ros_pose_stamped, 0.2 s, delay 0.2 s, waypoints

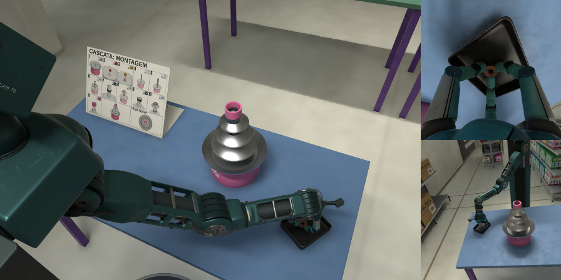R 452 -408 743, -1 0 -100, -100 9 1, 22, tips 0 -19 152, 16 9 151, -17 10 152. Camera -120 -413 1781, 57 32 -75, 42 -91 -7
pose: {position: {x: 0.4519, y: -0.4080, z: 0.7433}, orientation: {x: 0.674, y: -0.739, z: -0.005, w: 0.004}}
gripper: {position: 0.0223}
thumb: {thumb_x: 0.0000, thumb_y: -0.0195, thumb_z: 0.1519}
index: {index_x: 0.0162, index_y: 0.0094, index_z: 0.1514}
middle: {middle_x: -0.0175, middle_y: 0.0101, middle_z: 0.1517}

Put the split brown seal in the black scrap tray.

pose: {position: {x: 0.4517, y: -0.4081, z: 0.7371}, orientation: {x: 0.674, y: -0.738, z: -0.004, w: 0.004}}
gripper: {position: 0.0069}
thumb: {thumb_x: 0.0000, thumb_y: -0.0092, thumb_z: 0.1467}
index: {index_x: 0.0082, index_y: 0.0034, index_z: 0.1474}
middle: {middle_x: -0.0076, middle_y: 0.0002, middle_z: 0.1457}
